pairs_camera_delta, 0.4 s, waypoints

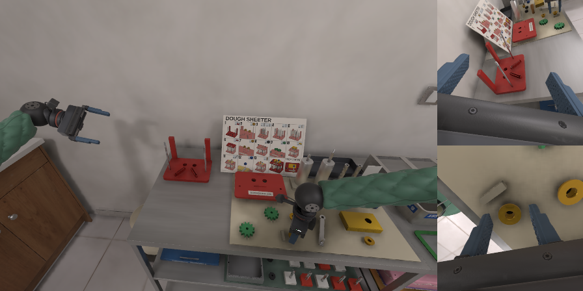R 280 327 696, 0 81 58, 48 -51 71, 52. L -453 -70 722, 95 21 25, -11 93 -35, 110. Base. Camera 1567, 0 -81 -59

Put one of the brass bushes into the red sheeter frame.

R: position x=+0 y=+3 z=+2 rotation rx=+0.2 ry=+0.5 rz=+0.5 grip=-40 | L: position x=+0 y=+0 z=+0 | base forward=+0 left=+1 turn_left=+0.0
